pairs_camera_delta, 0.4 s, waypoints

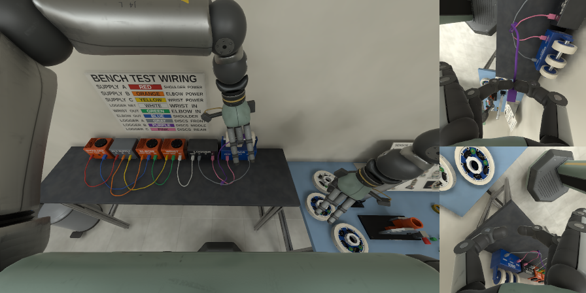R 402 179 547, -17 58 80, -59 59 -55, 15, tips 0 -17 129, 23 100 132, 0 15 130, -23 103 129. L 64 -26 492, 18 65 74, -8 -74 67, 0, tips 0 11 128, 23 -101 130, 0 -7 130, -23 -96 135. Base. Head 0 51. Camera 702, 0 -63 -78

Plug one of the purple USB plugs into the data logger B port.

R: position x=+0 y=+0 z=+0 thumb thumb_x=+0 thumb_y=+0 thumb_z=+0 index index_x=+0 index_y=+4 index_z=-4 middle middle_x=+0 middle_y=+0 middle_z=+0 ring ring_x=+0 ring_y=+0 ring_z=+0 | L: position x=-40 y=-24 z=+15 rotation rx=+0.0 ry=-0.1 rz=+0.0 thumb thumb_x=+0 thumb_y=-2 thumb_z=-1 index index_x=+0 index_y=-3 index_z=-3 middle middle_x=+0 middle_y=+3 middle_z=-2 ring ring_x=+0 ring_y=-5 ring_z=-4 | base forward=+0 left=+0 turn_left=+0.0 | head pan=+0.1 tilt=-0.1
